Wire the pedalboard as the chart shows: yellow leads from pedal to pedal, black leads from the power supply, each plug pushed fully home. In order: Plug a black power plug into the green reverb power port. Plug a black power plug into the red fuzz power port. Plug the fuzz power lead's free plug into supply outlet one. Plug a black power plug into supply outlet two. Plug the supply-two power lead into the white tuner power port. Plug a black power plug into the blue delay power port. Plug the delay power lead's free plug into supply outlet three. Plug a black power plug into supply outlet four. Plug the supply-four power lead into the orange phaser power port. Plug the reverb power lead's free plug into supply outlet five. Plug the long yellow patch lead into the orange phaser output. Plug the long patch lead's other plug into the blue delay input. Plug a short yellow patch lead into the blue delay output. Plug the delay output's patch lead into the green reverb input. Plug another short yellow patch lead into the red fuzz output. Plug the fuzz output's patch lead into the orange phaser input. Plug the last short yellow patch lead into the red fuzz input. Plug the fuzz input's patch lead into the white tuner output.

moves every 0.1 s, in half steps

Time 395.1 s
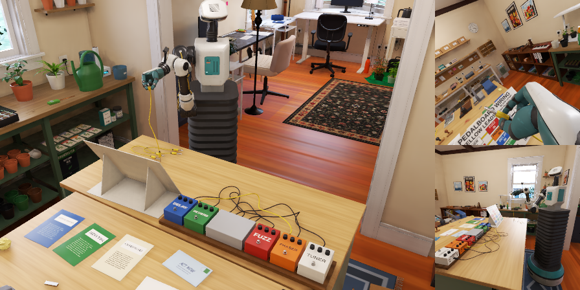C528 R418651674509542410400500491003t516533624i516557626m507544564r490542557l478542552e458708739

hold
hold
hold
hold
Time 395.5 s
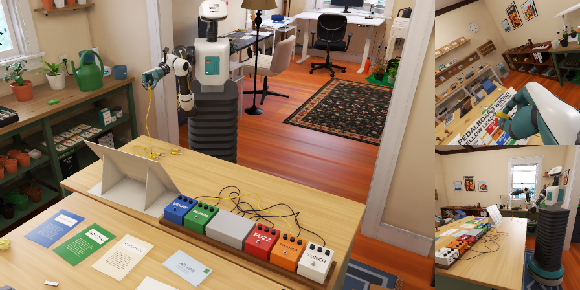C528 R418651674509542410400500491003t516533624i516557626m507544564r490542557l478542552e458708739

hold
Rt500507498l501500500
hold
hold
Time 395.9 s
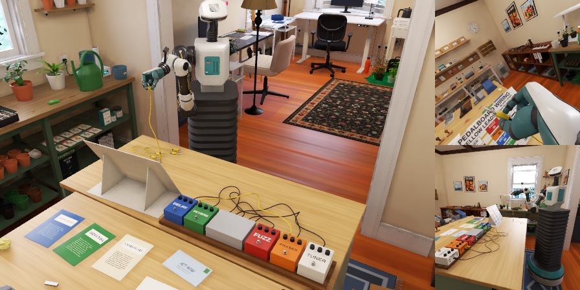C528 R418651674509542410400500491003t515533624i516557626m507544564r490542557l478542552e458708739

hold
hold
hold
hold
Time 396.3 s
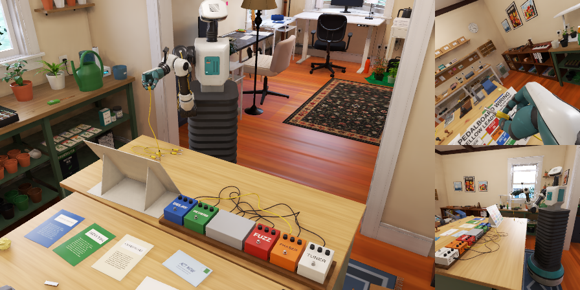C528 R418651674509542410400500491003t515533624i516557626m507544564r490542557l478542552e458708739

hold
hold
hold
hold
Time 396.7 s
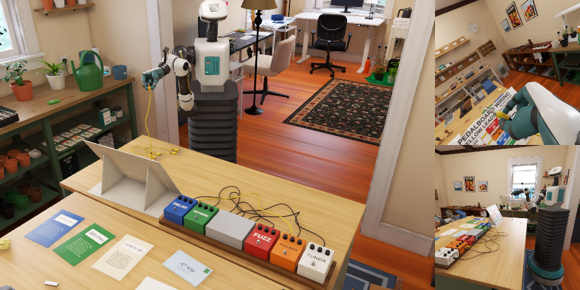C528 R418651674509542410400500491003t515533624i516557626m507544564r490542557l478542552e458708739

hold
hold
hold
hold
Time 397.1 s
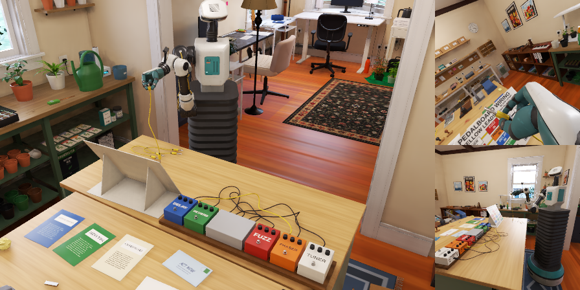C528 R418651674509542410400500491003t515533624i516557626m507544564r490542557l478542552e458708739

hold
hold
hold
hold
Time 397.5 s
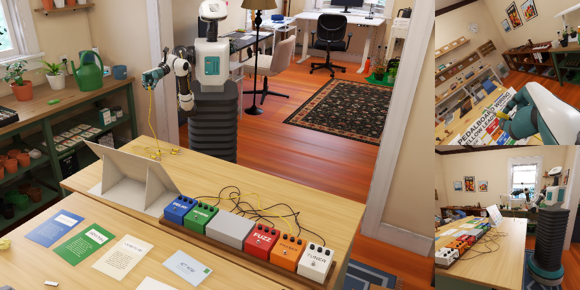C528 R418651674509542410400500491003t515533624i516557626m507544564r490542557l478542552e458708739

hold
hold
hold
hold
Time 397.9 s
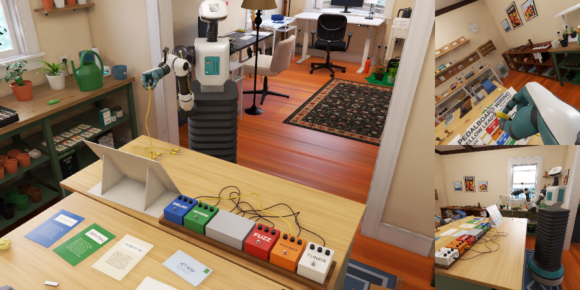C528 R418651674509542410400500491003t515533624i516557626m507544564r490542557l478542552e458708739

hold
hold
hold
hold
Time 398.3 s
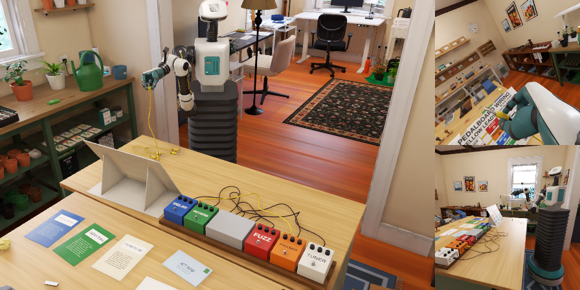C528 R418651674509542410400500491003t515533624i516557626m507544564r490542557l478542552e458708739

hold
hold
hold
hold
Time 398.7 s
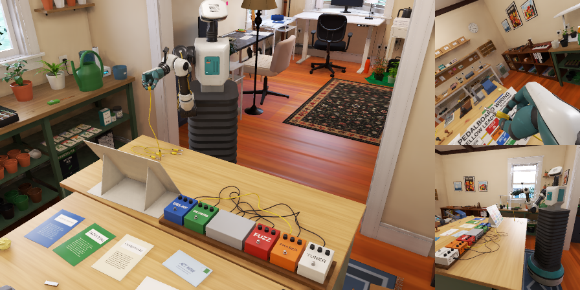C528 R418651674509542410400500491003t515533624i516557626m507544564r490542557l478542552e458708739

hold
hold
hold
hold
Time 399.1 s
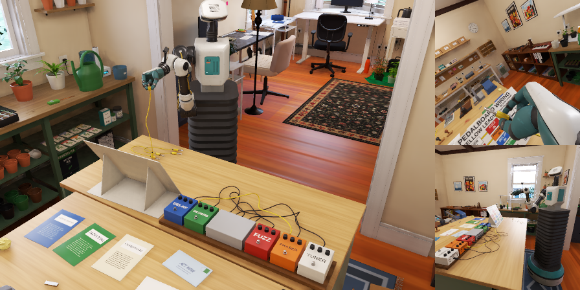C528 R418651674509542410400500491003t515533624i516557626m507544564r490542557l478542552e458708739

hold
hold
hold
hold
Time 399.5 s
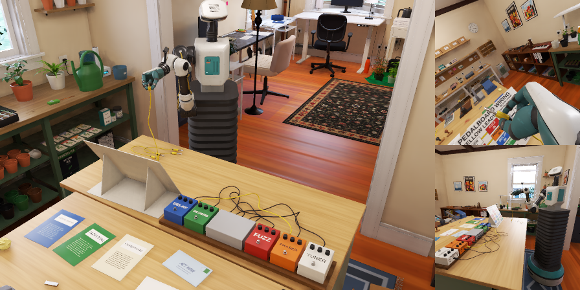C528 R418651674509542410400500491003t515533624i516557626m507544564r490542557l478542552e458708739

hold
hold
hold
hold
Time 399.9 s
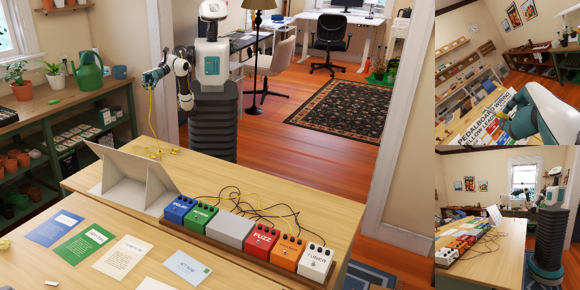C528 R418651674509542410400500491003t515533624i516557626m507544564r490542557l478542552e458708739

hold
hold
hold
hold
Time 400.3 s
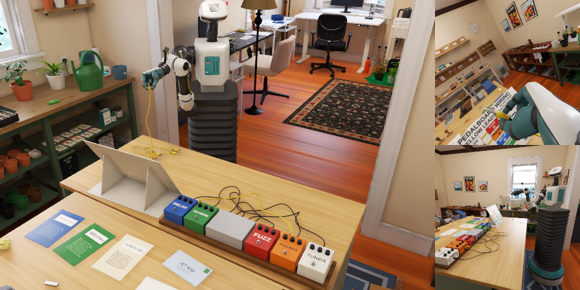C528 R418651674509542410400500491003t515533624i516557626m507544564r490542557l478542552e458708739

hold
hold
hold
hold
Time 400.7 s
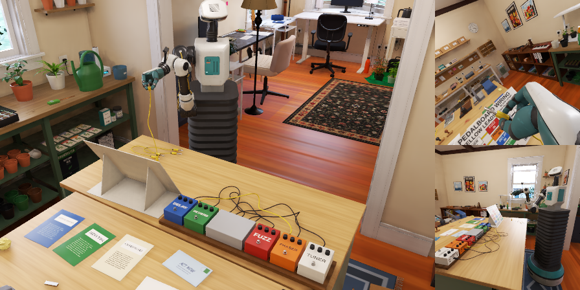C528 R418651674509542410400500491003t515533624i516557626m507544564r490542557l478542552e458708739

hold
hold
hold
hold
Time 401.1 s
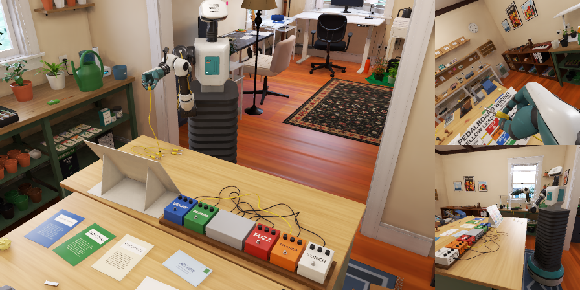C528 R418651674509542410400500491003t515533624i516557626m507544564r490542557l478542552e458708739

hold
hold
hold
hold
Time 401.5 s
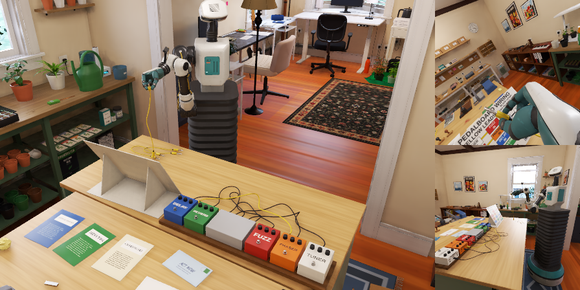C528 R418651674509542410400500491003t515533624i516557626m507544564r490542557l478542552e458708739

hold
hold
hold
hold
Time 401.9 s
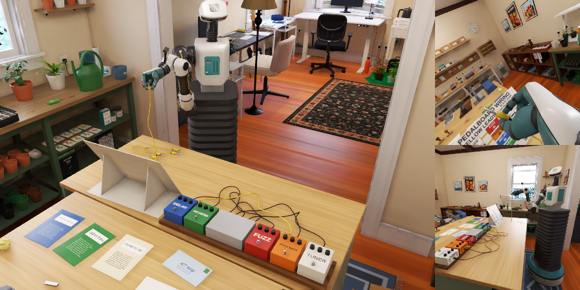C528 R418651674509542410400500491003t515533624i516557626m507544564r490542557l478542552e458708739

hold
hold
hold
hold
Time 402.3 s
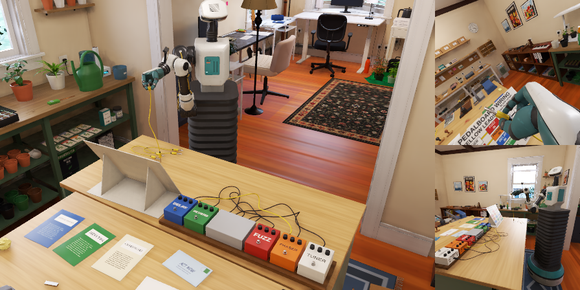C528 R418651674509542410400500491003t515533624i516557626m507544564r490542557l478542552e458708739

hold
hold
hold
hold
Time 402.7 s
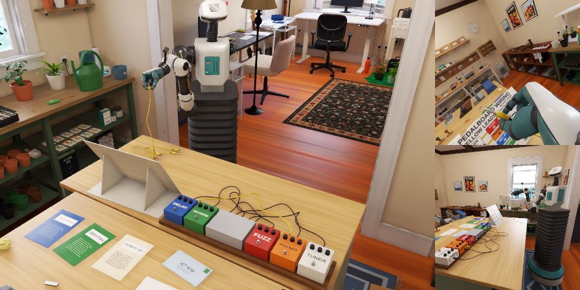C528 R418651674509542410400500491003t515533624i516557626m507544564r490542557l478542552e458708739

hold
hold
hold
hold
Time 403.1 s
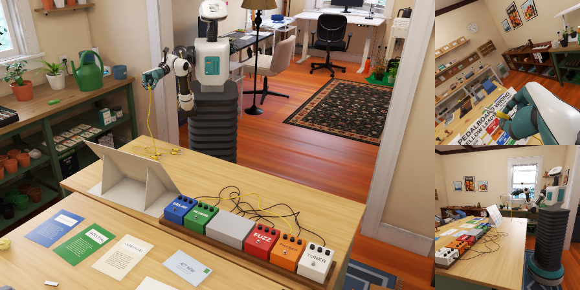C528 R418651674509542410400500491003t515533624i516557626m507544564r490542557l478542552e458708739

hold
hold
hold
hold
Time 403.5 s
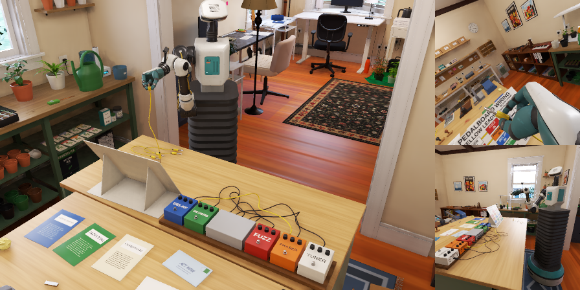C528 R418651674509542410400500491003t515533624i516557626m507544564r490542557l478542552e458708739

hold
R503496503
R503492503
R503484503
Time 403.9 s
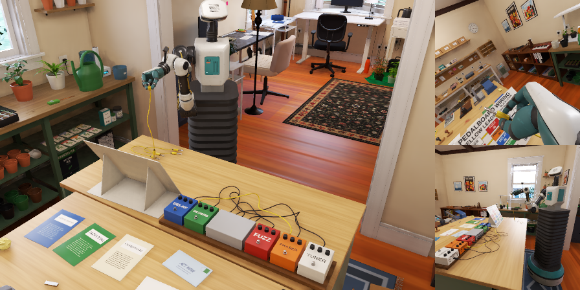C528 R418650674509542410400500491003t515533624i516557626m507544564r490542557l478542552e458707739

R503478503
R503480503
R504486501
R504494501
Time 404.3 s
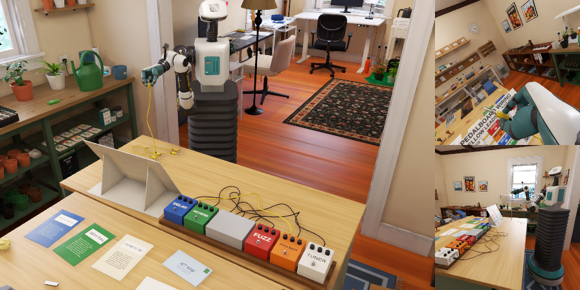C528 R419647674509542410400500491003t515533624i516557626m507544564r490542557l478542552e458704735

hold
Rt502508498
hold
hold
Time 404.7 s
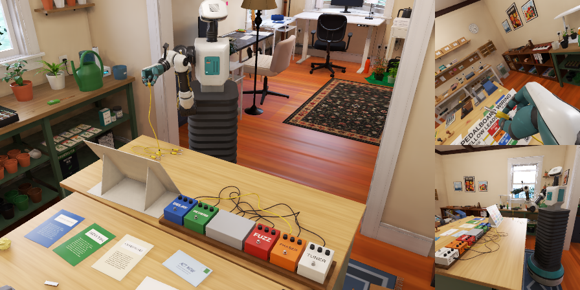C528 R419646674509542410400500491002t516533624i516557626m507544564r490542557l478542552e458704735

hold
hold
B504505505
B512515517
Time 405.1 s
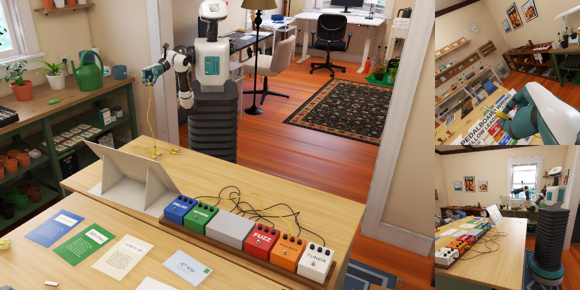C528 R419646673509542410400500490002t516533624i516557626m507544564r490542557l478542552e459704735

B522528531
B530538543
B535545549
B538549553
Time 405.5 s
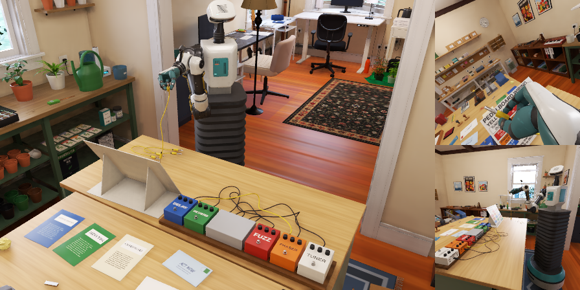C528 R443646659517542411402500481002t516533624i516557626m507544564r490542557l478542552e483703721

B536547551
B531540545
B523530534
B514518520
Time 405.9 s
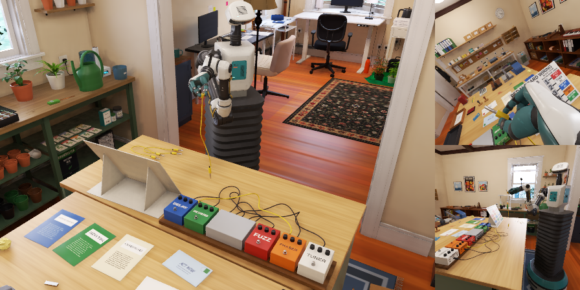C528 R482647639529543414405500468002t516533624i516557626m507544564r490542557l478542552e507704708

Rt500507498 B507508510
B509506510
B517512519
B528520530
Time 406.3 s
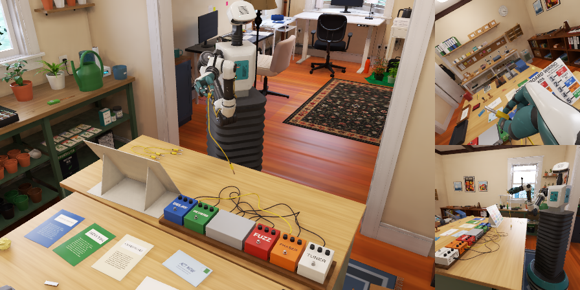C528 R491646636533542415407501464002t516533624i516557626m507544564r490542557l478542552e515704704

B536527539
B541532544
B543534547
B542533546
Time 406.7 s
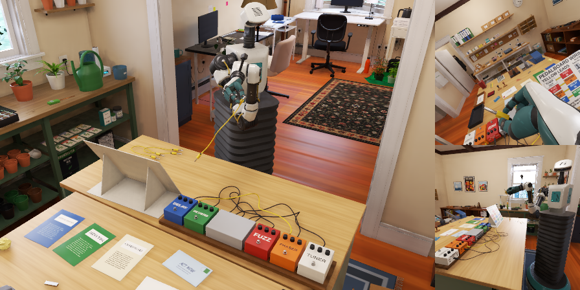C528 R529647619543543420412500453002t515533624i516557626m507544564r490542557l478542552e542703692

B537529541
B531524534
B522516525
B512509514
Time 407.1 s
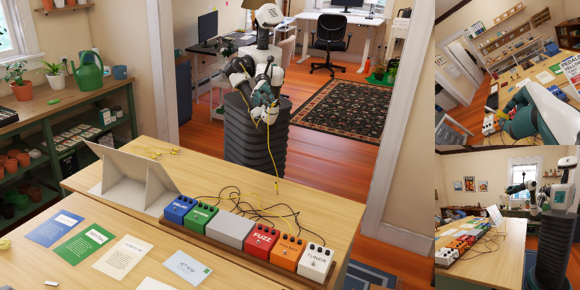C528 R557646611550543425417500444002t516533624i516557626m507544564r490542557l478542552e562704683

hold
hold
hold
hold
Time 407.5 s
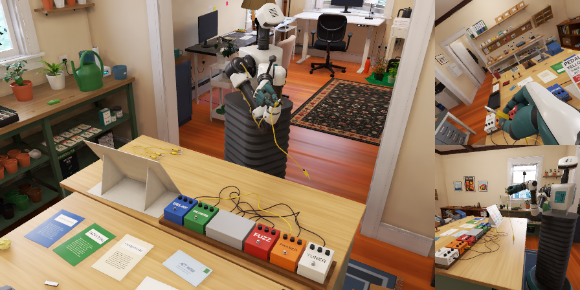C528 R558646611551542425417500444002t516533624i516557626m507544564r490542557l478542552e563704683

hold
hold
hold
hold
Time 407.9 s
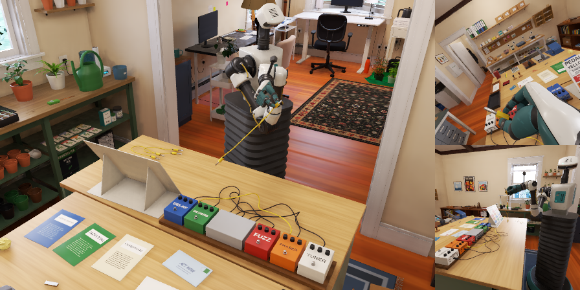C528 R559646610551543425418500443002t515533624i516557626m507544564r490542557l478542552e564704683

hold
hold
hold
hold
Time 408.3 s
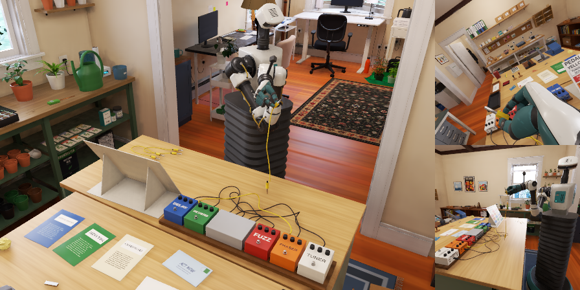C528 R559646610551542425418500443002t515533624i516557626m507544564r490542557l478542552e564704683

hold
hold
hold
hold
